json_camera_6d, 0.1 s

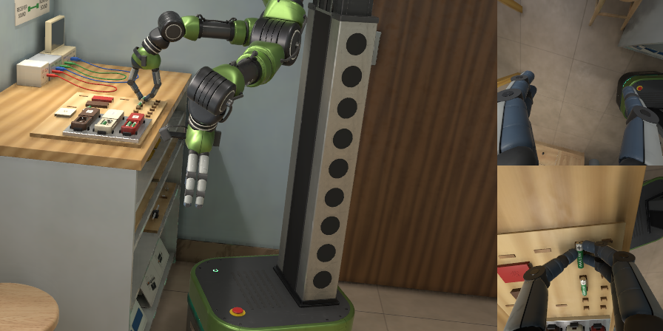R -326 -219 2301, -10 94 33, 99 11 -1, 5, tips 0 -11 145, 12 11 147, -12 10 146. L -120 51 1544, -17 96 23, -14 -26 96, 126, tips 0 75 145, 12 -74 147, -12 -74 147. Base. Camera 1413, 10 -94 -33
{"right": {"position": [-0.326, -0.219, 2.301], "rotation": [0.049, -0.325, 0.945, 0.994, 0.109, -0.015], "gripper": 0.005, "thumb": [0.000, -0.011, 0.145], "index": [0.012, 0.011, 0.147], "middle": [-0.012, 0.010, 0.146]}, "left": {"position": [-0.120, 0.051, 1.544], "rotation": [-0.975, -0.130, -0.179, -0.141, -0.257, 0.956], "gripper": 0.126, "thumb": [0.000, 0.075, 0.145], "index": [0.012, -0.074, 0.147], "middle": [-0.012, -0.074, 0.147]}, "base": [0.000, 0.000, 0.000]}

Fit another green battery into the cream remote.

{"right": {"position": [-0.326, -0.227, 2.298], "rotation": [0.053, -0.322, 0.945, 0.992, 0.122, -0.014], "gripper": 0.000, "thumb": [0.000, -0.003, 0.141], "index": [0.012, 0.002, 0.144], "middle": [-0.012, 0.004, 0.144]}, "left": {"position": [-0.120, 0.051, 1.544], "rotation": [-0.975, -0.129, -0.178, -0.141, -0.257, 0.956], "gripper": 0.126, "thumb": [0.000, 0.075, 0.145], "index": [0.012, -0.074, 0.147], "middle": [-0.012, -0.074, 0.147]}, "base": [0.000, 0.000, 0.000]}
